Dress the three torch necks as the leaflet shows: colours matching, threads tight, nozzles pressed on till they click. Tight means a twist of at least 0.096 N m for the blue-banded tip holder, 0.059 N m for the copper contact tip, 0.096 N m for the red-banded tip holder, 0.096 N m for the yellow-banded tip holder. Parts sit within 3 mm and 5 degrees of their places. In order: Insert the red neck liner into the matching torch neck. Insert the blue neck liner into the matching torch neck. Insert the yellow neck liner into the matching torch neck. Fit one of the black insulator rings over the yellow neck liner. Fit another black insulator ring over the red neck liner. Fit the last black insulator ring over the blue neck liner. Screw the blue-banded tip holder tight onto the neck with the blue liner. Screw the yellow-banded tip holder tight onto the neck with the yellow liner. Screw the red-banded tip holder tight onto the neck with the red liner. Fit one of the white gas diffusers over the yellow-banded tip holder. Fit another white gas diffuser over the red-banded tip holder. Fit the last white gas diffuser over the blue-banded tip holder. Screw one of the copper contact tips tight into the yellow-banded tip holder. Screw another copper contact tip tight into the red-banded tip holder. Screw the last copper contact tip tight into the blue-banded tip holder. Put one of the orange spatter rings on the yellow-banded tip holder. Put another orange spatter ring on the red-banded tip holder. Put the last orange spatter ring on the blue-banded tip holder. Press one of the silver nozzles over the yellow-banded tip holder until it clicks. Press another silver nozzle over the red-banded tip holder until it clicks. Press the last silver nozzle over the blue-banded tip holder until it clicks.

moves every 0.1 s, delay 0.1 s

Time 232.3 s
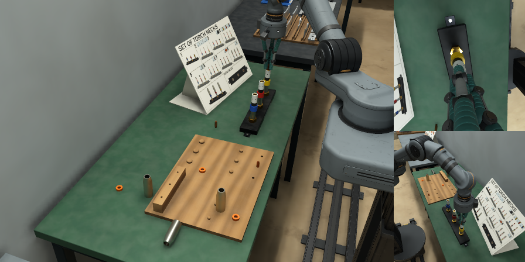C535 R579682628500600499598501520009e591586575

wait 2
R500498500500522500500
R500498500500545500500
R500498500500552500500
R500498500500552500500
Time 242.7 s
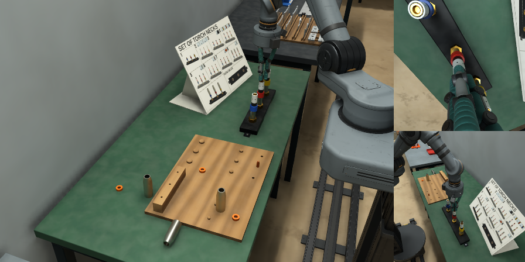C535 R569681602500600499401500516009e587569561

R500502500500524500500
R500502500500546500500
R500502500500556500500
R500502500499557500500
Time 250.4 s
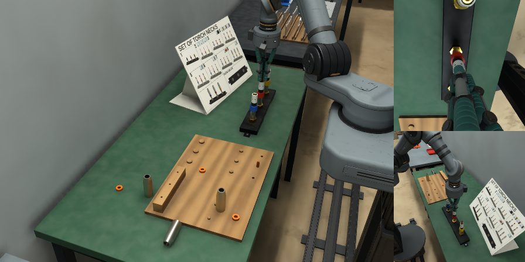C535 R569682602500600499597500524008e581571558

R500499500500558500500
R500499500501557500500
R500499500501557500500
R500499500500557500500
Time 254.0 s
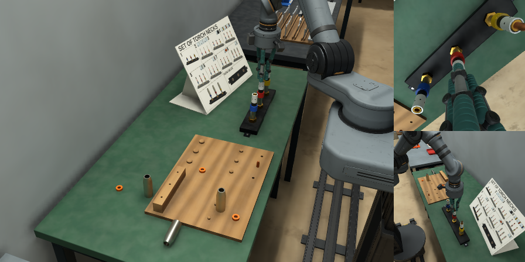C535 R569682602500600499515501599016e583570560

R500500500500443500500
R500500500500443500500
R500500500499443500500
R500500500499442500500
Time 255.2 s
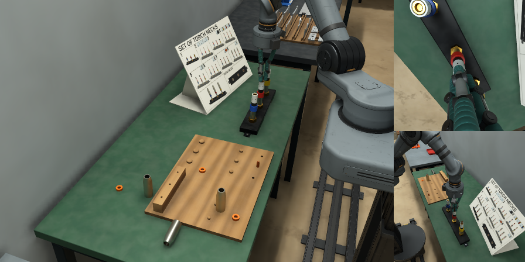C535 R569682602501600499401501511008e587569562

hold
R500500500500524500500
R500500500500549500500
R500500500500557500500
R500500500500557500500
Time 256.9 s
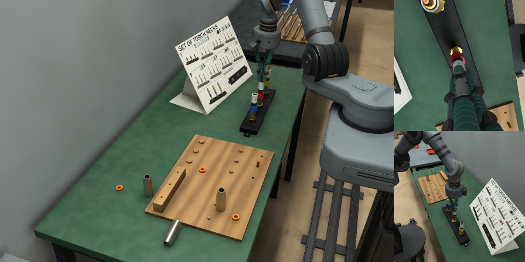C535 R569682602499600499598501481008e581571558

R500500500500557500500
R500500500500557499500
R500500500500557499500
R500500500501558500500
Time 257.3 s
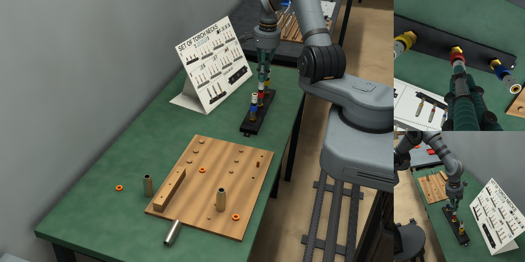C535 R569682602500600499548499412008e579573556

R501500500501558500500
R501500500500557500500
R500500500500558500500
R500500500500558499500
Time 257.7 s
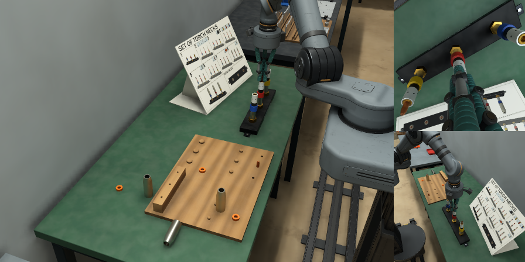C535 R569682602500600500463499407008e578575554

R501500500500558499500
R501500500500553500510
R501500500500533500507
R501500500500512500500
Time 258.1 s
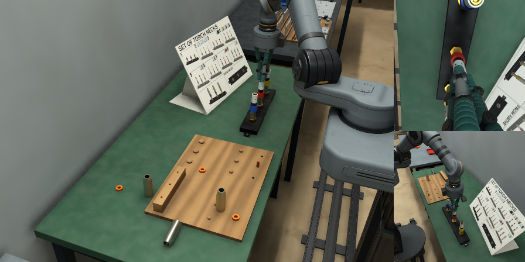C535 R569682602500600499411500455012e577577554

R500500500
R499500500500496499500
R499500500500478499500
R500500500500459500500
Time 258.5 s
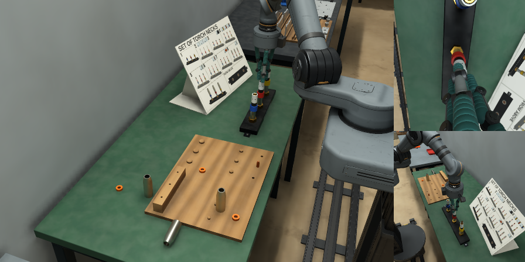C535 R569682602501600499417500444016e577576554

R500500500500450500500
R500500500500449500500
R499500500500449500500
R500500500500450500500
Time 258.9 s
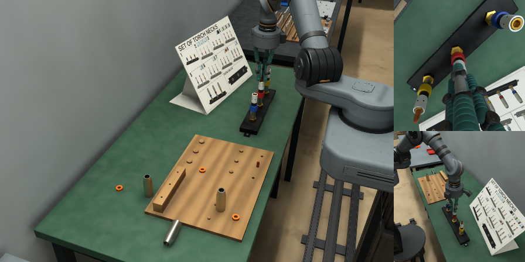C535 R569682602501600500479500402016e578574555

R500500500499450500500
R500500500499449500500
R500500500500449501500
R500500500500449501500
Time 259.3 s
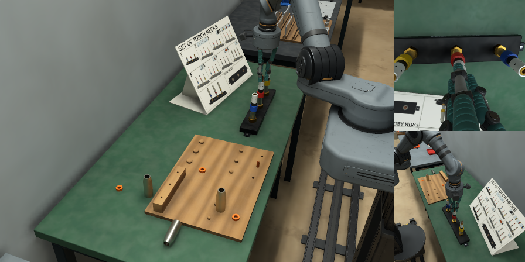C535 R569682602500600500554500416016e579573556

R500499500500450500500
R500500500500449500500
R500500500500449500500
R500500500499449500500
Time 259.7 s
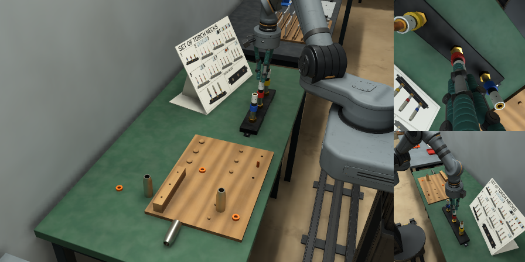C535 R569682602500600500597500477016e580571557

R500500500499449500500
R500500500500453500484
R500500500500471500500
R500500500500490500500
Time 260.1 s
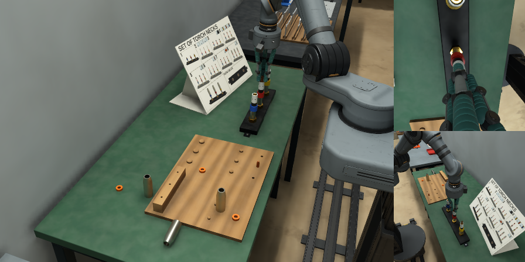C535 R569682602500600499592500540011e581571558

hold
hold
hold
hold
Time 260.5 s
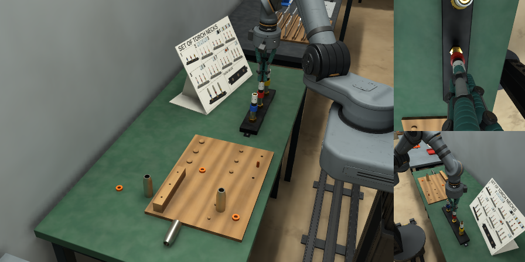C535 R569682602500600499591500541008e581571558

hold
R500500500500522500500
R500500500500545500500
R500500500500552500500
R500500500500552500500
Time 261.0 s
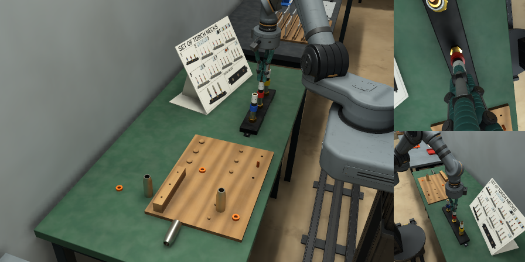C535 R569682602500600499599500489008e581572558

R500500500500552500500
R500500500501553500500
R500500500501553500500
R500500500500550500500
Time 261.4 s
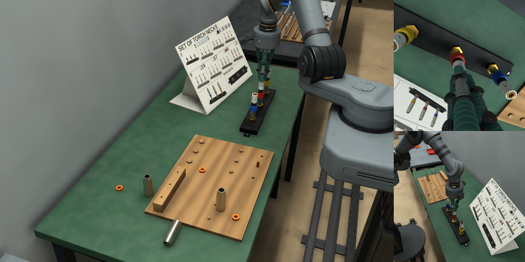C535 R569682602500600500560500420008e579573556

R500500500500538500500
R500500500500525500500
R500500500500519500500
R500500500500517500500
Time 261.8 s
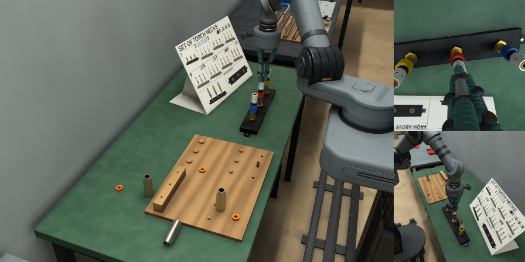C535 R569682602500600499519499402008e579574556

R500500500501512500500
R500500500500508500500
R500500500500507500500
R501500500500506500500
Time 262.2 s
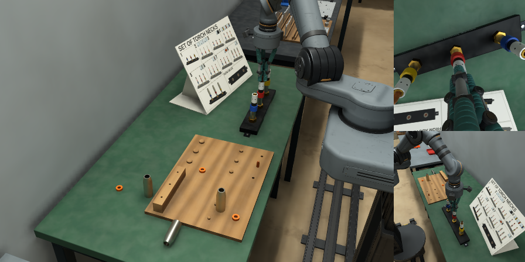C535 R569682602500600500504500400009e578574555

R500500500500500500500
hold
hold
hold
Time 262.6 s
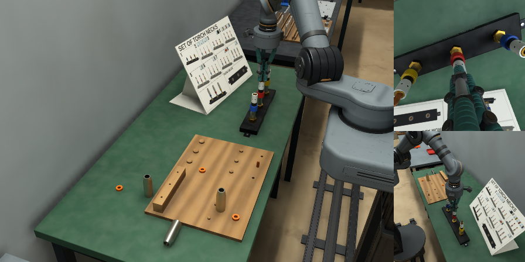C535 R569682602500600500504500400008e578574555

hold
R500500500500520500500
R500500500500538500500
R500500500500528500500
R500500500500510500510
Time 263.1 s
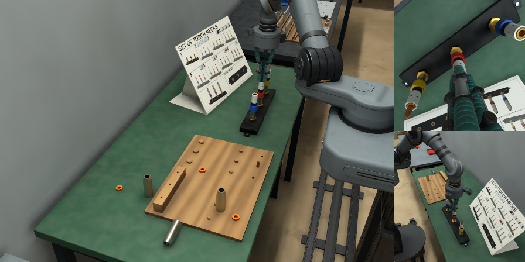C535 R569682602500600499469499405009e578575555

R500500500500502500509
hold
hold
hold
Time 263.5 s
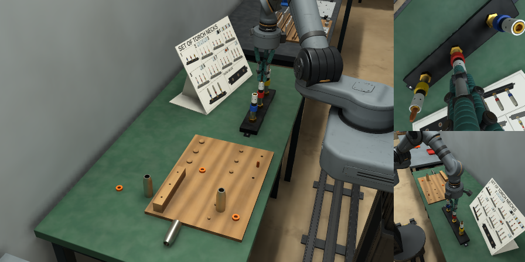C535 R569682602500600499467499406009e578575555

hold
hold
hold
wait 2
R500483499500500500506
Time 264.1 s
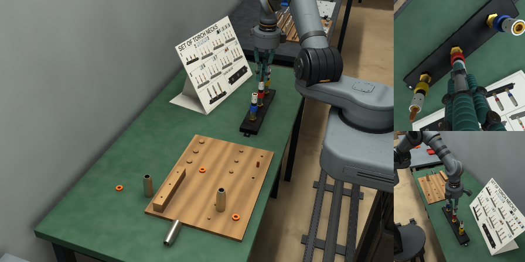C535 R569682602500600499467499406018e578575555

R500464499
R501447500500499500500
R502441498499495500500
R502455491499477500500
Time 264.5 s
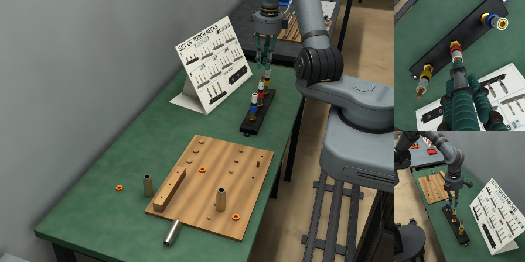C535 R569662602500600500470500405024e580566548

R503477484499457500500
R503498480499447499500
R504513479499444499500
R503521479499443500500
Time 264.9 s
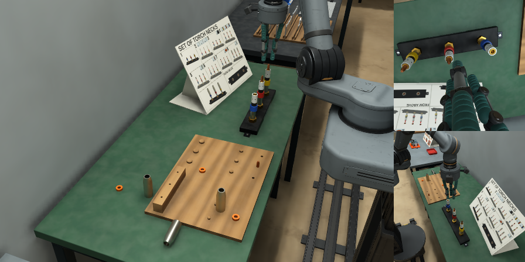C535 R571659594500600500542499409024e582560542

R503524480500443500500
R504525479500443500500
R504524479499443500500
R504524479499444500500
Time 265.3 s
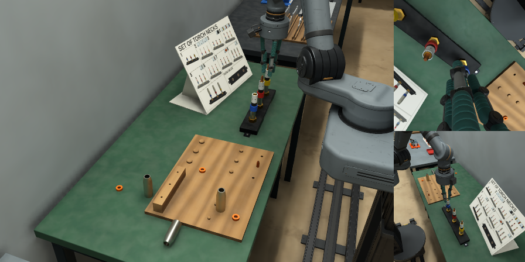C535 R572669584500600500597500475024e582558540

R504524480500444500500
R503524479500443500500
R503524479500443500500
R504524479500444500500
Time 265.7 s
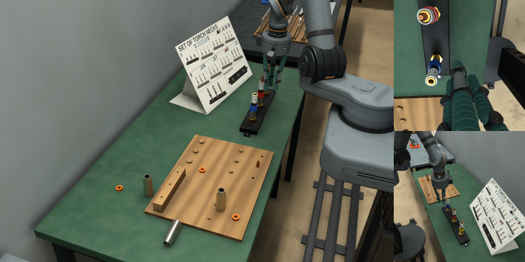C535 R574680575500600500582500557024e582558542

R504525479500443499500
R503524480500443499500
R503524480500444500500
R503522481500449500500
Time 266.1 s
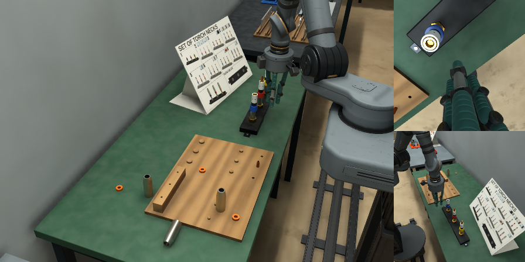C535 R575691566500600500509500600024e581561547

R503518484500457500500
R502511489499472500500e495508506
R501506494499485499500e496505500
R500502498500493500500e498502498
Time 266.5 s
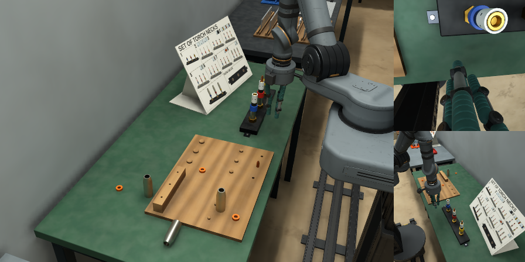C535 R576697561500600500464500593024e580565551

R500500500
hold
hold
B500501500
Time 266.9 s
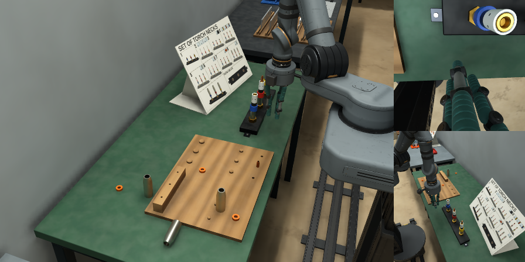C535 R577697561500600500462500593024e580565551

B500507500
B500520500
B500534500
B500546500
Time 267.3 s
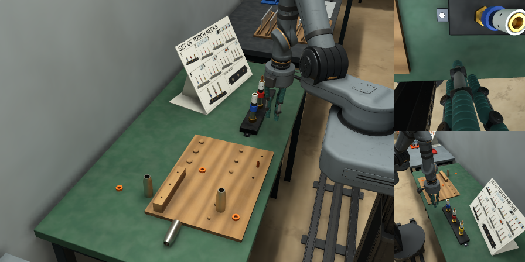C535 R574697554500600500462500593024e577565543

B500554500
B500559500
R500500500 B500560500
B500558500
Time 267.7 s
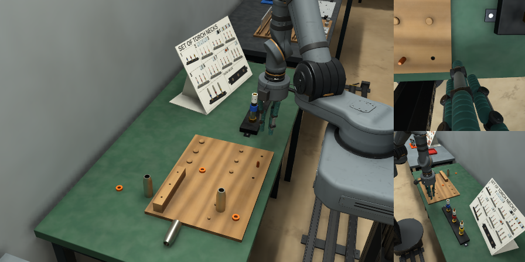C535 R565697530500600500462500593024e568565520

B500552500
B501542500
B501530500
B499516500
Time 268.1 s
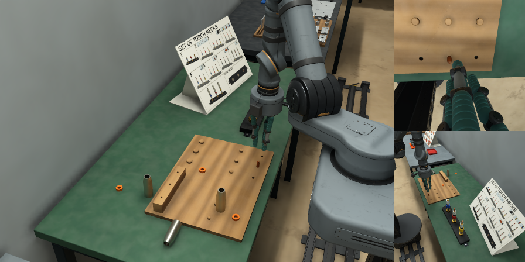C535 R557697512500600501462500593024e561565502

hold
hold
hold
hold
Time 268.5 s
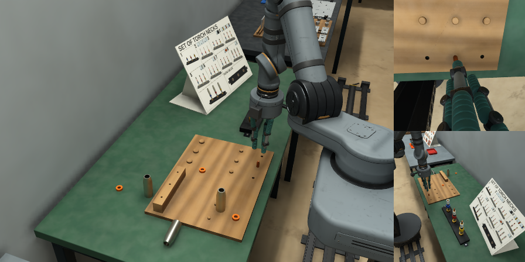C535 R557697512500600500462500593024e561565501

hold
hold
hold
hold
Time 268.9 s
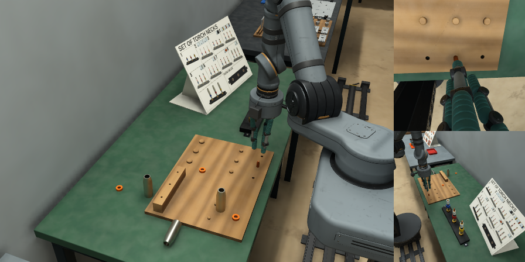C535 R557697511500600500462500593024e561565501

hold
hold
R500510500
R499520500
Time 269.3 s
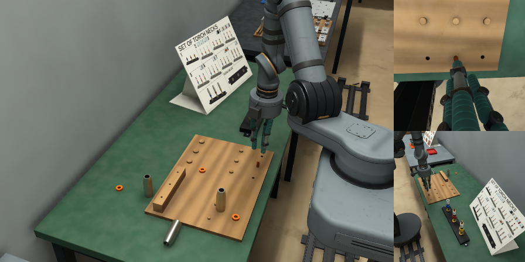C535 R557699511500600500462500593024e560566502

R499524499
R499523499
R500520498500501500500
R500517499
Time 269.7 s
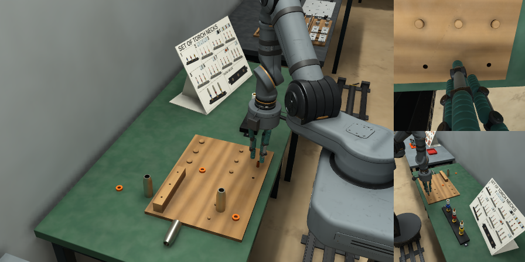C535 R557709510500600500463500593024e558576510

R500515500500500500500
R500513500
R500508500
R500502500500500500476
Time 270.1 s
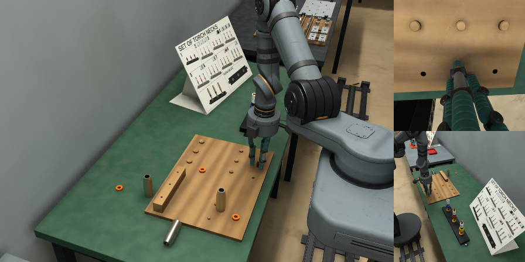C535 R557714510500600499463501593024e557581513

hold
hold
hold
hold
hold
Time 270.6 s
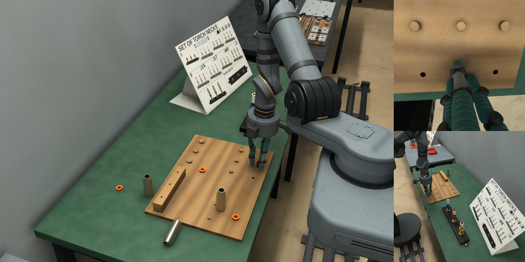C535 R557714510500600499463501593021e557581513

hold
hold
hold
hold
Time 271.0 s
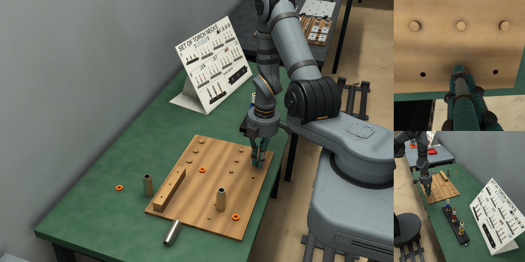C535 R557714510500600499463501593009e557581513

hold
hold
R500485504500499500500
R501470510500497500500
R502465527500491500500
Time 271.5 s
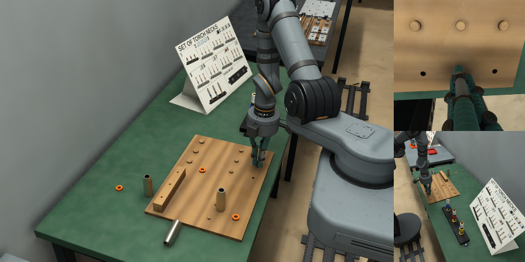C535 R557710512500600500462500592008e558575510

R502466544500484500500
R502467555499481500500
R502469558500481500500
R502469556500481500500
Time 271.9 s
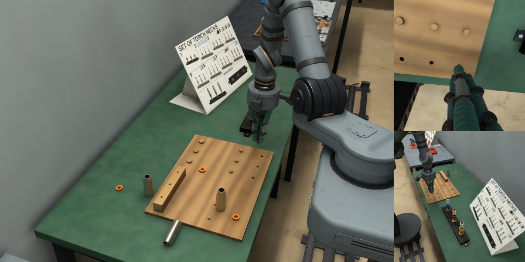C535 R558695531500600499441501581008e566567508

R502468556501481500500
R502469557501481501500
R502470557501481501500
R502473557500481500500
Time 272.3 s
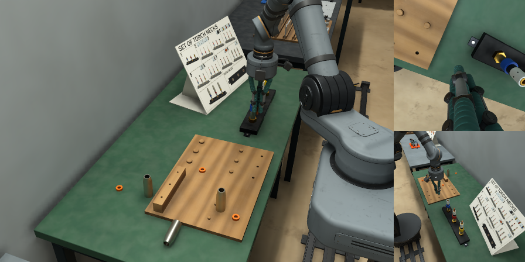C535 R558681555500600499421501561009e572570514

R502479554501482500500
R501496540501486501500
R501511524501491501500
R500511511
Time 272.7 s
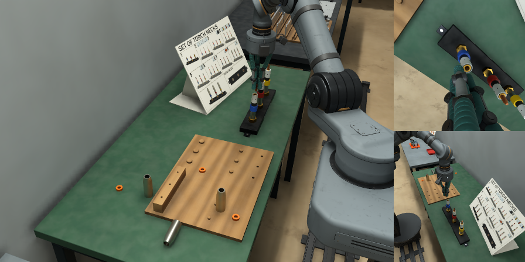C535 R559676575500600498409501541009e574582523

hold
hold
hold
R500500501
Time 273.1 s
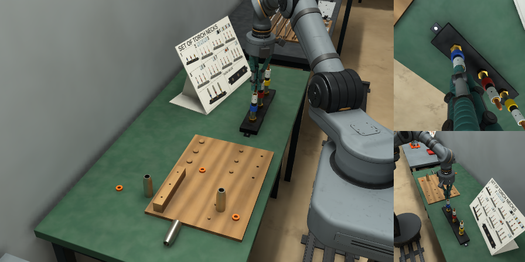C535 R559678576500600499408500540009e574582524

R500502501
R500505501
R500507501
R500506501
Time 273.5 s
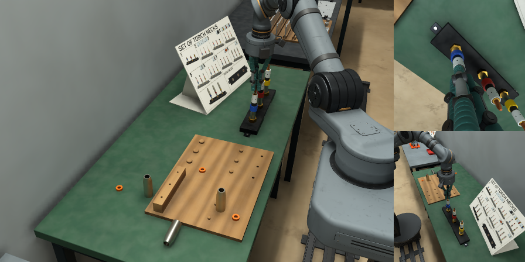C535 R559679576500600499408500540009e574583524

R500504500
hold
hold
R500501501
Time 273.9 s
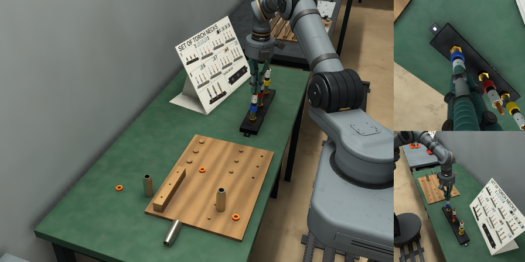C535 R559681576500600499408500540009e574584525

R500501501501504500500
R500502501501524500500
R500502501500546500500
R500502501500556500500
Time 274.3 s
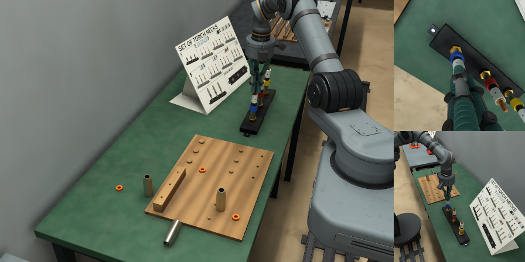C535 R559681576499600500421500561009e573584524

R500502500500557500500
R500502501500557500500
R500502501499558500500
R500502501500558500500
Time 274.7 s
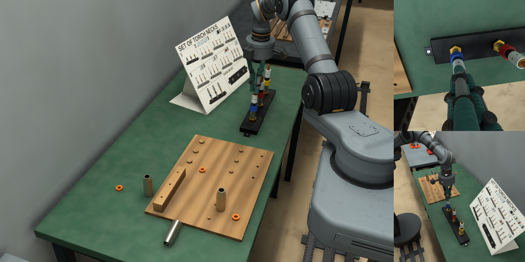C535 R559681576500600499495501600009e571585524

R500502500500558500500
R500502500500558500500
R500502500500558500500
R500502500500558500500e494508497
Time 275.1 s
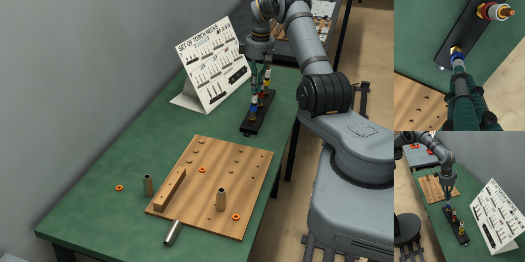C535 R559681576500600499574501567008e569586523

R500502500500558500500
R500502500500558500500
R500502500500557500500
R500502500500558500500
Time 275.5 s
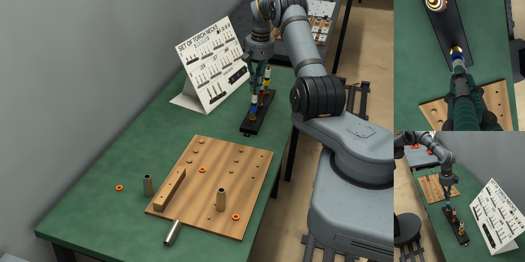C535 R559681576500600499599500486008e567589522

R500501500500558500500
R500501500500558500500
R500501500500558500500
R500501500500557500500
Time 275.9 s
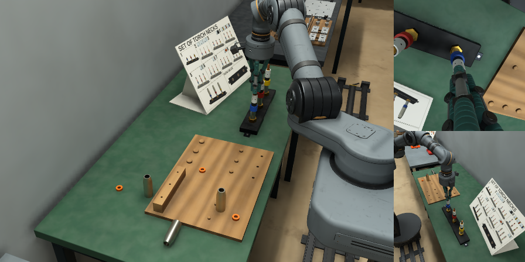C535 R559681576500600499552499415008e566592521

R500501500500557500500
R500501500500557500500
R500501500500558500500
R500501500500557500500
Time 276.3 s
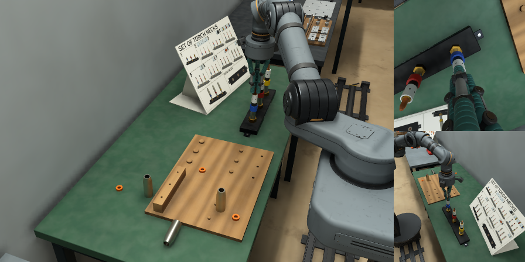C535 R559681576500600499468499405008e565595520

R500501500500557500500e497513498
R500501500500557500500
R500501500500554500510
R500501500500533500507
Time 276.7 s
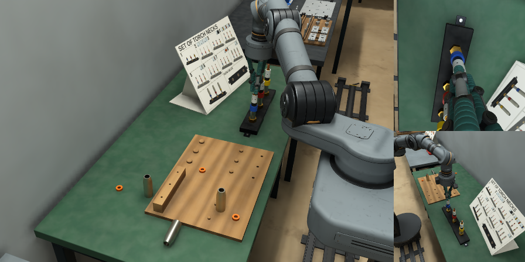C535 R559681576499600499407499463008e564600519

R501501500500511500500
R500500501
R499500501500495500500
R500500500500475499500
